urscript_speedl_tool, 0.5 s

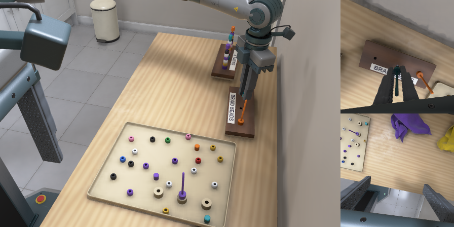R -160 286 171, 0 100 0, -18 0 -98, 128. L 230 571 715, -1 100 0, 30 0 -95, 16. Base. Camera 655, 0 68 74, 100 0 0

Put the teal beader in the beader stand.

speedl(in_tool([-0.001, 0.000, 0.000, 0.00, 0.00, 0.00]), a=5) # right
rq_move(0) # right
speedl(in_tool([0.000, -0.001, 0.003, 0.00, 0.00, 0.00]), a=5) # left
rq_move(254) # left
set_base([0.000, 0.000, 0.000])
